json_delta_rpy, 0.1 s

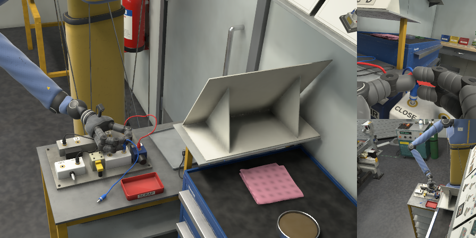R 826 -413 96, 98 19 -6, 20 -98 8, 0, tips 0 -13 159, 15 4 159, -15 12 161. Base. Camera 1937 -1088 1116, -63 52 -57, 60 80 6

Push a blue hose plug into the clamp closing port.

{"arm": {"position": {"x": -0.3, "y": -0.1, "z": -4.9}}}
